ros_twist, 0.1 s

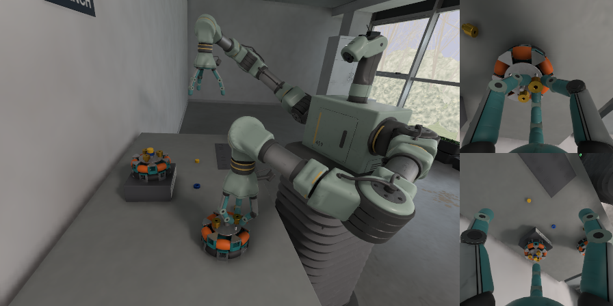R 450 -412 364, 0 0 -100, 0 100 0, 142, tips 0 -82 147, 71 41 147, -71 41 147. L 519 108 109, 0 0 -100, -51 86 0, 19, tips 0 17 146, 16 -9 146, -15 -9 146. Base. Camera 756 522 513, -40 -82 -41, -91 41 7

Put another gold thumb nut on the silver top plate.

right_twist: {linear: {x: 0.000, y: 0.000, z: 0.000}, angular: {x: 0.00, y: 0.00, z: 0.00}}
right_gripper: {position: 0.142}
right_thumb: {thumb_x: 0.000, thumb_y: 0.000, thumb_z: 0.000}
right_index: {index_x: 0.000, index_y: 0.000, index_z: 0.000}
right_middle: {middle_x: 0.000, middle_y: 0.000, middle_z: 0.000}
left_twist: {linear: {x: -0.001, y: -0.007, z: -0.025}, angular: {x: 0.00, y: 0.00, z: 0.00}}
left_gripper: {position: 0.004}
left_thumb: {thumb_x: 0.000, thumb_y: 0.000, thumb_z: 0.000}
left_index: {index_x: 0.000, index_y: 0.000, index_z: 0.000}
left_middle: {middle_x: 0.000, middle_y: 0.000, middle_z: 0.000}
cmd_vel: {linear: {x: 0.000, y: 0.000}, angular: {z: 0.00}}
